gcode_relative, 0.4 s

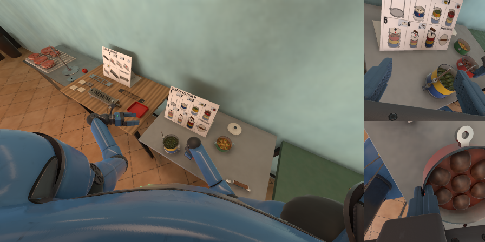R 361 -19 917, -1 0 -100, 84 -55 -1, 4. L 508 378 1087, 44 -79 -43, -75 -58 31, 94. Base. Camera 100 10 1758, 54 7 -84, 14 -99 0

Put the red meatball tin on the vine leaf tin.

T1 G91 G1 X38.8 Y7.3 Z38.6 A-0.1 B-0.1 C1.9 S0.0
